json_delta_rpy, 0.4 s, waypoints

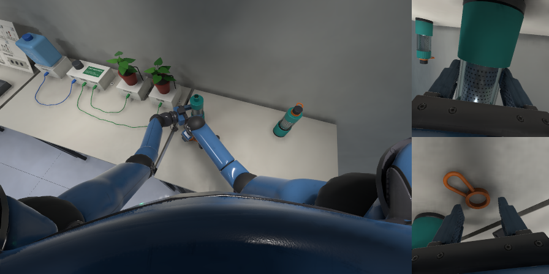R 513 58 37, 27 21 -94, -63 77 0, 58. L 629 5 96, 37 -91 -21, 92 38 0, 66. Base. Camera 93 -4 850, 44 -3 -90, -7 -100 0

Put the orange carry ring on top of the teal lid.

{"right": {"position": {"x": 5.1, "y": -0.1, "z": -16.0}, "rotation": {"roll": 0.1, "pitch": 0.0, "yaw": -0.1}}, "left": {"position": {"x": 0.1, "y": -0.1, "z": -0.2}, "rotation": {"roll": 0.0, "pitch": -0.1, "yaw": 0.0}, "grip": 0.59}}
